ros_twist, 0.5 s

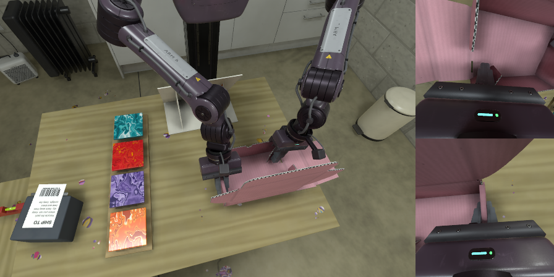R 716 -111 28, 53 -1 -85, -1 -100 0, 9. L 649 86 27, 12 -26 -96, 0 -97 26, 0. Base. Camera 888 -204 668, -49 12 -86, 22 97 1

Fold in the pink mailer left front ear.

right_twist: {linear: {x: 0.000, y: -0.001, z: 0.000}, angular: {x: 0.00, y: 0.00, z: 0.00}}
right_gripper: {position: 0.000}
left_twist: {linear: {x: -0.050, y: -0.038, z: -0.002}, angular: {x: 0.01, y: 0.21, z: -0.05}}
left_gripper: {position: 0.000}
cmd_vel: {linear: {x: 0.000, y: 0.000}, angular: {z: 0.000}}
